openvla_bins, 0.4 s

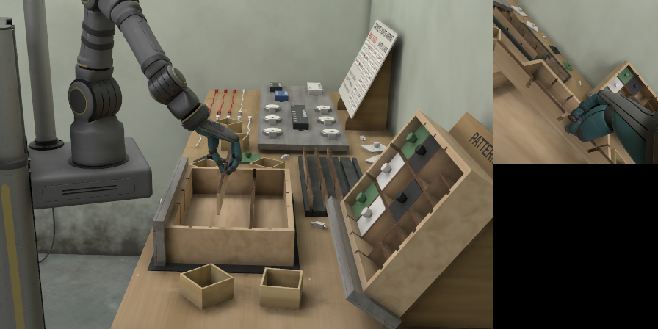R -45 8 1409, 6 95 31, 100 -5 -4, 0, tips 12 33 104, 18 45 105, 3 45 105. Base. Camera 593, 1 -95 -32

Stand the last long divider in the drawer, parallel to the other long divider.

119 135 126 128 128 128 0 128 128 128 128 128 128 128 128 128 128 128 128
